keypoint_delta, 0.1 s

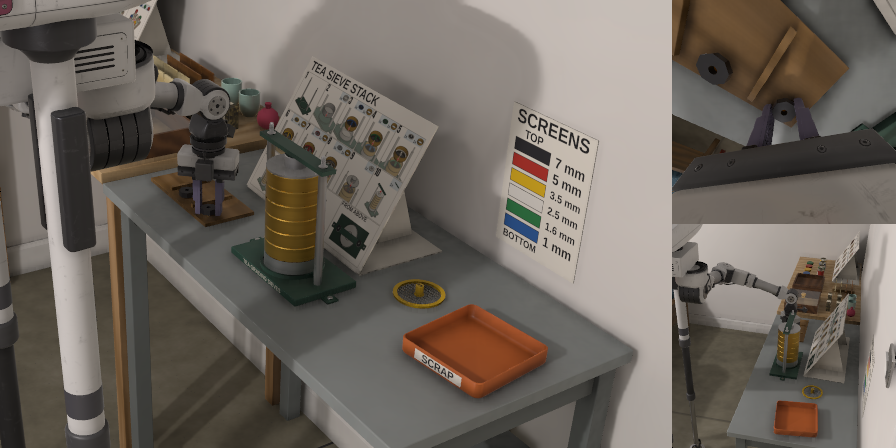R -203 936 1859, 0 100 -1, 99 0 -11, 29. Base. Camera 959, 2 46 89, 100 -5 0

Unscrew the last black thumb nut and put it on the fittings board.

R500501500479500502521500498 B500500500
